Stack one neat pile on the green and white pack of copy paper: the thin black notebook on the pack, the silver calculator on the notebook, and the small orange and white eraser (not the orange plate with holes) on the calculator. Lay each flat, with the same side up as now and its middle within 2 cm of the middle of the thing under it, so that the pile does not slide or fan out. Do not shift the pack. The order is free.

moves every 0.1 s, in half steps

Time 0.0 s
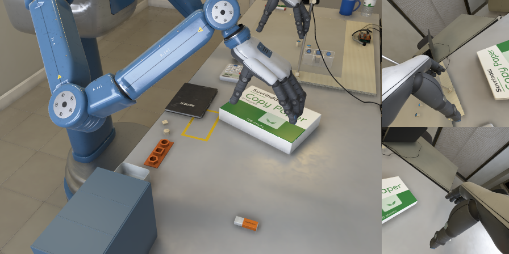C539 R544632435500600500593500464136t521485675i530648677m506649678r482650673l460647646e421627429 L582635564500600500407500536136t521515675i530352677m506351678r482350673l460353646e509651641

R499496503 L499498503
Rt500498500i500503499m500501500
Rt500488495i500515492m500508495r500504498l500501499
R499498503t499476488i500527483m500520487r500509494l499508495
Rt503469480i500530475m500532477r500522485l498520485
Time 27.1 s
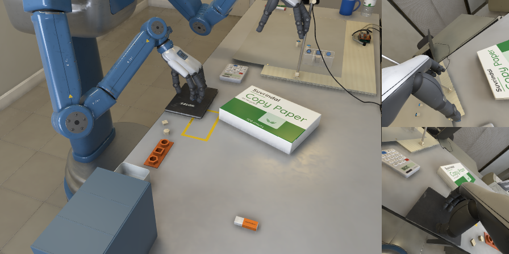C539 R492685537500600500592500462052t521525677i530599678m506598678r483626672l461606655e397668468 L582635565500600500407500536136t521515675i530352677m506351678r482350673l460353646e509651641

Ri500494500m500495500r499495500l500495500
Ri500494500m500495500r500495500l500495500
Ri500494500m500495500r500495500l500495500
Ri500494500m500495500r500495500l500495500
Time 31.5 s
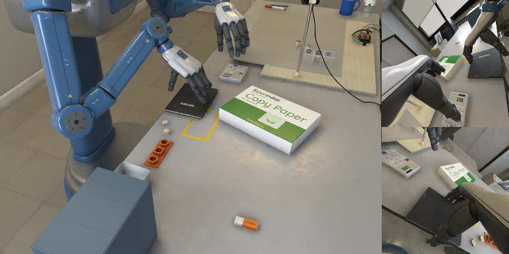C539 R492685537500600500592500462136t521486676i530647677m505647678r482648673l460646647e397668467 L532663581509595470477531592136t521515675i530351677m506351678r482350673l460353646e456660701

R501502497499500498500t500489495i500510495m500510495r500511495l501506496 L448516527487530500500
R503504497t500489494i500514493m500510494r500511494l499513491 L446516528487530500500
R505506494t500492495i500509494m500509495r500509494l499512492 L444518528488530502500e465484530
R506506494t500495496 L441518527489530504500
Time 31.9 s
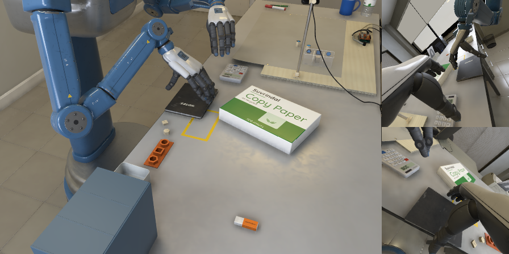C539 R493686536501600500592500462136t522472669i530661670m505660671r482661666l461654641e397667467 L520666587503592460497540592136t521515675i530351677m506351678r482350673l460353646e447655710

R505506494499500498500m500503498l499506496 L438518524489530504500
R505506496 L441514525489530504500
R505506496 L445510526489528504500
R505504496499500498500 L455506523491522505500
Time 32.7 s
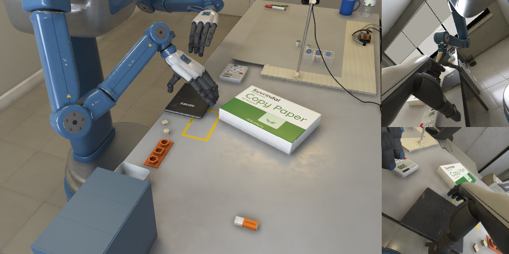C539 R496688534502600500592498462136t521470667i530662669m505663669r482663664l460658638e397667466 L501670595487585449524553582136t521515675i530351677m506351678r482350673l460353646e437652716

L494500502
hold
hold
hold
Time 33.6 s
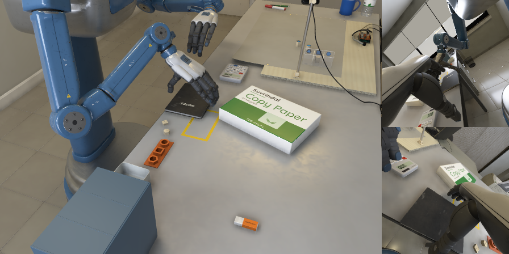C539 R496688534502600500592498462136t521470667i530662669m505663669r482663664l460658638e397667466 L500670595485585449524553581136t521515675i530351677m506351678r482350673l460353646e437651716

L497498499
hold
Lt502499500i500499499
Lt534478503i501487495m500493499r500498500
Lt573437491i503473487m500476496r499485495l498496498
Lt580398464i506457472m500454485r496470487l494492495
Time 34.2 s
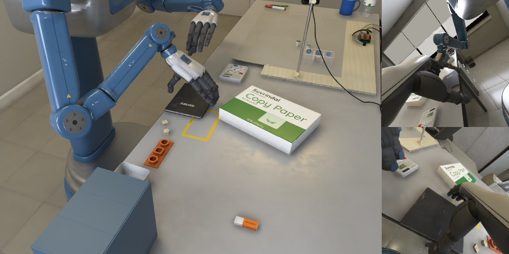C539 R496688534502600499592498462136t521470667i530662669m505663669r482663664l460658638e397667466 L500670595485585449524553581121t581474674i532331668m506333676r482340670l459351645e437651716

Lt538379438i506462471m501446472r495464481l488482486
L497498499t483399440i505474477m501466479r495464475l485474475
Lt467442465i502490489m500484487r497482486
Lt486484490i500496495m500492493r498488488l496493492
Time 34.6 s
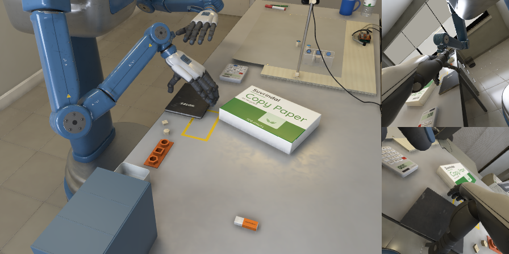C539 R496688534502600500592498462136t521470667i530662669m505663669r482663664l460658638e397667466 L500670595485585449523553581040t584356607i537301644m506287650r476301645l444328624e437652716

Lt496504505i494515514m499512510r499500499l499498497
Lt495524516i487558534m499580530r501544524l501518514
Lt479542517i488604534m501637497r507615515l510570520
Lt463557506i495606514m503623445r510633458l521608486
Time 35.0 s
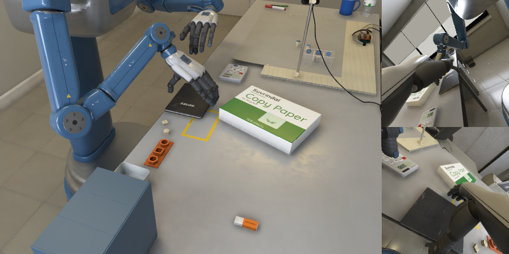C539 R496688534502600500592498462136t521470667i530662669m505663669r482663664l460658638e397667466 L500670595486585449524553582000t569388626i523389683m506404664r480389667l450382649e437651716

Lt458554491i501562498m503564436r508588431l520588446
Lt471537490i501521496r503526443l520537445
Lt486517494i500504499m501503490r501502479
Lt494504496m500500492r500500492l501501492
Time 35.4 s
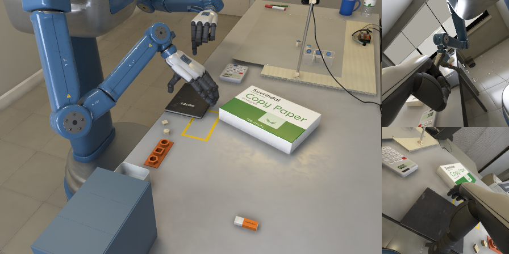C539 R496688534502600500592498462136t521470667i530662669m505663669r482663664l460658638e397667466 L500670595485585449524553581000t534435617i524428678m509438611r486443596l469446590e437651716

R497500499 Lt498502498i500505499r500500497l500499494
R496504499 L494500495500502500500t498502498
R496510499497500499500 L491500490
R496512499 L487502485t498500498
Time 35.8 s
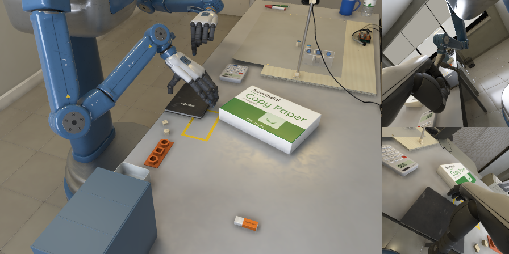C539 R496690534502600498592497462136t521470667i530662669m505663669r482663664l460658638e396667466 L499670594485585449524553581000t532437615i525433677m509438606r486443594l469445585e437652715

R496512499 L484502482500502500500t498500499
R494510500 L480504477
R492506502 L477506474500502500500
R492504502 L474508472500502500500
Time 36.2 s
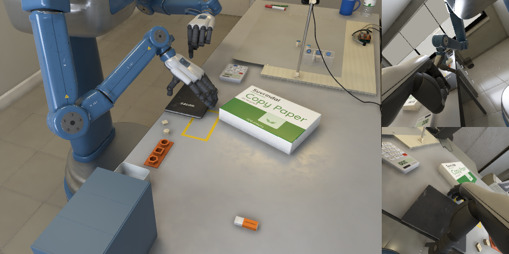C539 R495692535502600498592497462136t521470667i530662669m505663669r482663664l460658638e395667466 L496672589484585450525553581000t530437614i525433676m509438606r486443594l469445585e437653714

R490502503 L475508474500504500500e498514482
R490500503 L475508474
R489500504 L477508474500502500500
R485500505 L476510472500502500500
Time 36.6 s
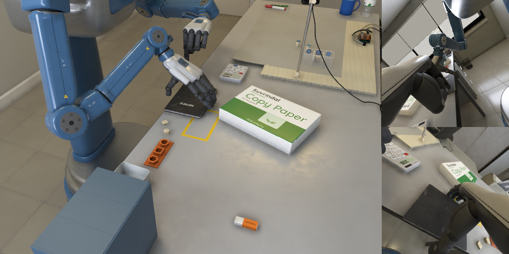C539 R493692535502600498592497462136t521470667i530663668m505663669r482663664l460658638e393667466 L491674584483585450527553581000t530437614i525433676m509438606r486443594l469445585e436656711

R483500505499500498500 L477510474500502500500
R483500505 L477510474500502500500
R482500504 L479510473500502500500
R480500504 L479512473500502500500
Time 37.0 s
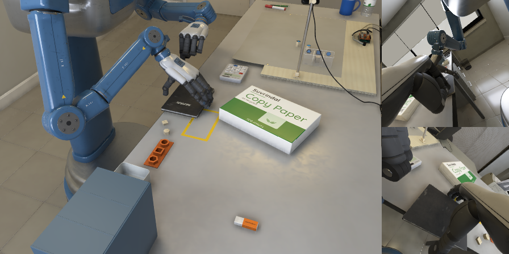C539 R490693536503600498592496462136t521470667i530663668m505663669r482663664l460658638e391668467 L487676578481585451528553580000t530437614i525433676m509438606r486443594l469445585e436658708

R481500506499498498500 L479514473500502500500
R481498506 L479514475
R481498506e494498495 L478514476499502498500
R483500505 L478514476499502498500
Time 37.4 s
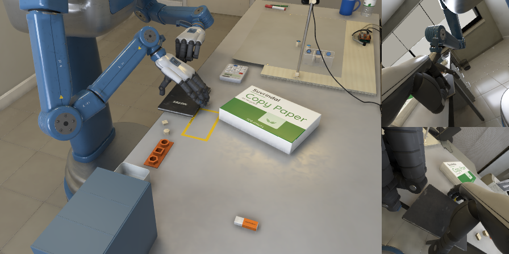C539 R487693538504600498593495462136t521470667i530663668m505663669r482663664l460658638e388668466 L483680573481585451530552580000t530437614i525433676m509438606r486443594l469445585e435660704

R485502505499500498500 L478516476
R485502505i499499501 L481514479500502500500
R483500505 L481512481
R485500505 L487512485e493512483
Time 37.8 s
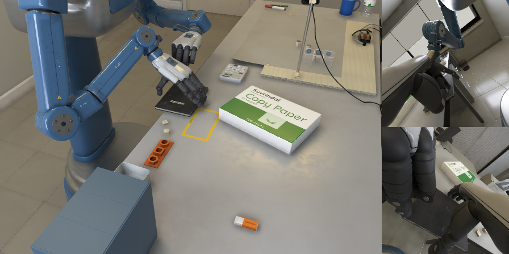C539 R484693539505600497593494463136t522470667i529663669m505664669r482663664l460658638e386668466 L479683568480585452531552580000t530437614i525433676m509438606r486443594l469445585e434662702

R487500504m501499500 L490510488
R490500503i500498500 L493506490
R492498502500500500500 L494504494
L497502497500502500500
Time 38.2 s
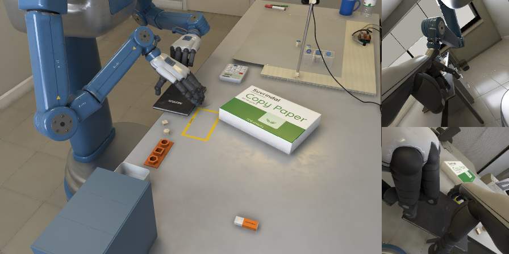C539 R482693539505600497592494462136t522470667i529662668m506663669r482663664l460658638e385668467 L478685567480585451531552580000t530437614i525433676m509438606r486443594l469445585e433664700

hold
hold
Ri501499500
Ri501499500
R498500501i501500501 L497502497
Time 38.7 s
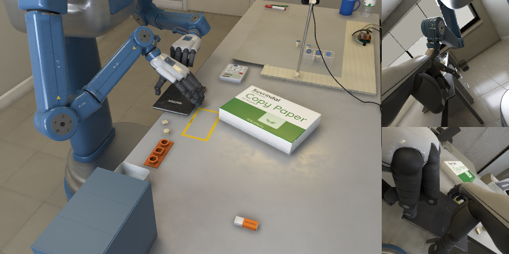C539 R482693539505600497592494462136t521470667i530662668m506663669r482663664l460658638e385668467 L478685567480585452531553579000t530437614i525433676m509438606r486443594l469445585e433664699

R500502500 L498506494
L498508492
L498508494
Ri500500499 L496508495
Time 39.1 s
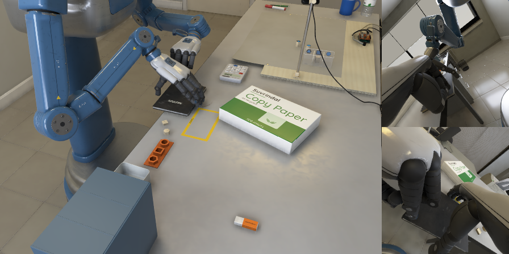C539 R483694539505600497593494462136t521470667i530662669m506663669r482663664l460658638e385668467 L478687565480585452531552579000t530437614i525433676m509438606r486443594l469445585e433665698

R497500499 L497506497
L497506499
L498504501
L498504501
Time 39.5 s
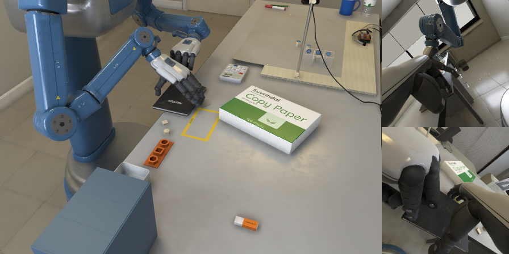C539 R483694539505600497593494462136t521470667i530662668m506663669r482663664l460658638e385668466 L478688565480585452531553579000t530437614i525433676m509438606r486443594l469445585e433665698

hold
L500504500
Li500498501
L498502501
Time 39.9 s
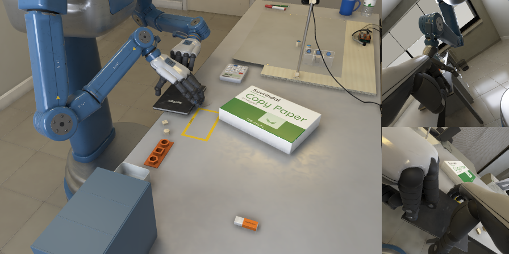C539 R483694539505600497593494462136t521470667i530662668m506663669r482663664l460658638e385668466 L478689565480585452531553579000t530437614i525432677m509438606r486443594l469445585e433665698

L498500501
Rm499500500
Li499500500
Rm499500500 Li500501500
Rm500500501
Rm500500501
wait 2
R500500500499500498500 L497502499
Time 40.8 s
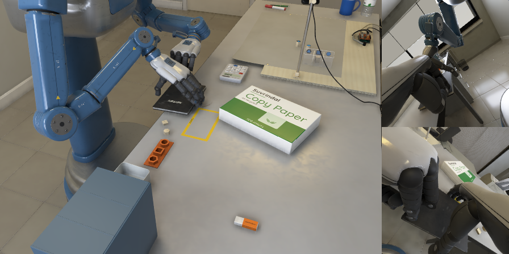C539 R483694539506600497592494462136t522470667i530662668m505663670r482663664l460658638e385668466 L478689565480585452531553579000t530437614i525432677m509438606r486443594l469445585e433665698

hold
R498502501499500498500 L498504501
R496500501499500498500
R496500501 L500502500i499501500
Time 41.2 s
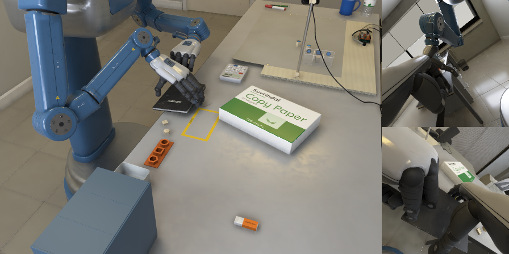C539 R483694539507600496592492462136t522470667i530662668m505663670r482663664l460658638e384668466 L478690565480585451531553579000t530437614i525432677m509438606r486443594l469445585e432665698

R498500501499500498500
hold
Rt500503502i499499501m500497502r500498502l500497502 L497500499
R498496501t500505503i499497503m500495503r500496503 Li499499500
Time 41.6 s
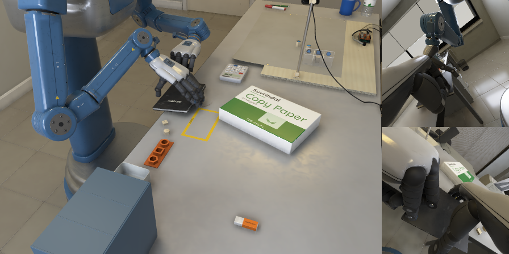C539 R483694539508600496592491462136t521472668i530662669m505662671r482663665l461655641e384668466 L478690565480585452531553579000t530437614i525434676m509438606r486443594l469445585e433665698

Rt500507504i500494504m500494503r500494504l499497502
R498496501t500509505i500499500m500493503r500495503l499497502
Ri500501499m500493504r500495503l499498501 Li499497501
Rt500508504m500491505r500493504l499497502
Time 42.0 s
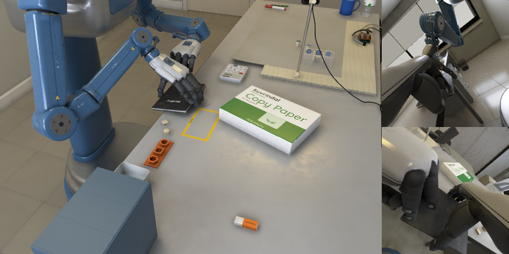C539 R483693539509600496592491462136t521481673i530661669m505657674r482656669l461646646e384668467 L478690565480585452531552579000t530438614i525434676m509438606r486443594l469445585e433665698

Rt500508503m500488504r500491504l499497502 Li499496501
Rt500502500i500497501m500497500r500499500l499504497
Rt500512502i500493503m500495500r500497501 Li499497501
Rt500522504i500489504m501494500r500495501 Li499496501
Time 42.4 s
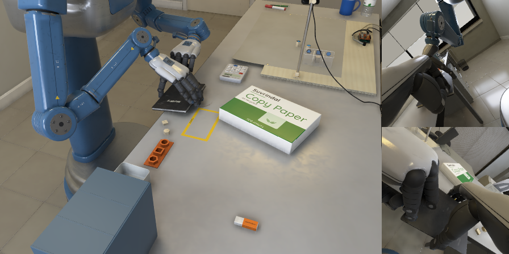C539 R483693539509599496592490463136t521483673i530658671m505655675r482655670l461645647e384668466 L478690565480585452531552579000t530438614i524433677m509438606r486443594l469445585e433665698

Rt500522504i500490503m501492501
Rt500521504i500490504m500490502r501494502l499504498 Li499497501
Li499495501
Ri500490503m500491502 Li499496501
hold
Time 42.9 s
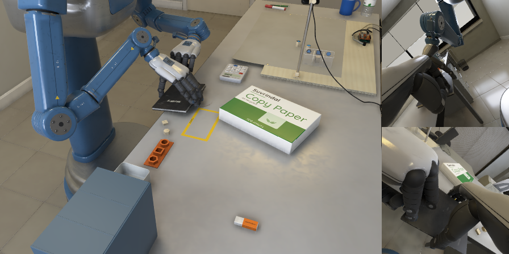C539 R483693539509599496592490463136t522484674i530657671m505654675r482655670l460649645e384668466 L478690565480585452531553579000t530438614i524432677m509438606r486443594l469445585e433665698

Li499496501
hold
Li499495501
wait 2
L500488506i498494502
Ri500492503r500493502 L502476512497498499500
R498498501 L509464522i499497501
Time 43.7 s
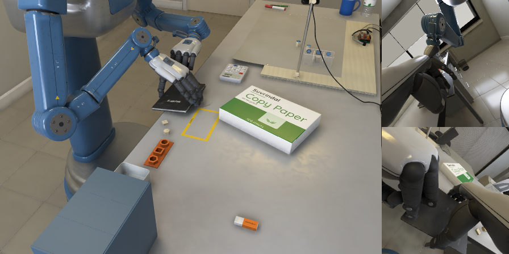C539 R483693539509599496592490463136t522484674i530656671m505654675r482655670l460649645e384668466 L478688566480585451531553579000t530438614i524429678m509438606r486443594l469445585e432664699

R500494500504500505500 L515460529i500502499
R504490499504500507500 L525454540500496500500i501504499e510482524
R505486496504500507500 L532454549502494499500
R509480495502502508500 L538458553504492499500i500501500
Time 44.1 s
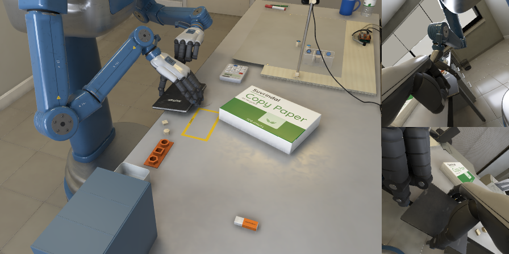C539 R483692539506600498593494463136t522484674i530657671m505654675r482655671l460649645e385668467 L483679574482585450529553580000t530438614i525431677m509438606r486443594l469445585e434660705

R513476494503502510500t498521504r501494502e534500502 L542464554504490499500
R518478492502500508500 L548468552506486498500
R520480490502500508500 L550472551506482500500
R520482491504500505500 L551478542508478499500e494484521
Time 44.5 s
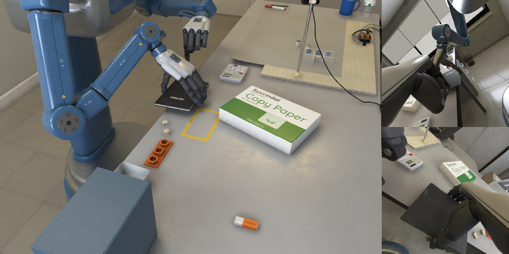C539 R487689538500600500592500462136t522484674i530656671m505653675r482655671l460649645e392668467 L493672585488587452521550584000t530438614i524433677m509438606r486443594l469445585e435654713

R520484491503500503500 L548484533510474497500
R520486491501500502500t497521504r501493502 L543488522510474497500
R520488491501500502500 L535490516510478497500
R517492493501500502500 L528494508508482498500
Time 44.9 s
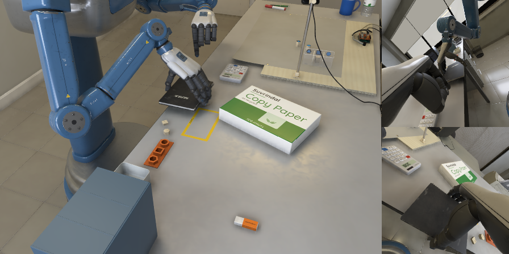C539 R491686536497600501592503462136t521483674i530656671m505653675r482655671l460649645e396668468 L503670591496590456507545589000t530438614i525433677m509438606r486443594l469445585e433652715

R510496493 L520496504506484498500
R506496494 L513496502504488499500
R505494494 L507496502504492499500
L504498499
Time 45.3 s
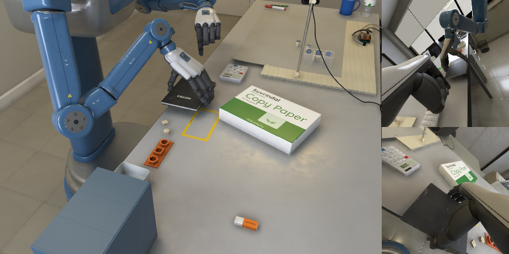C539 R493686535496600501592504462136t521483674i530656671m505653675r482655671l460649645e398668468 L507669592500591459499541591000t530438614i525433677m509438606r486443594l469445585e432652715

R499496498500500500500t498522504i500493503m501492502
hold
hold
R499486498
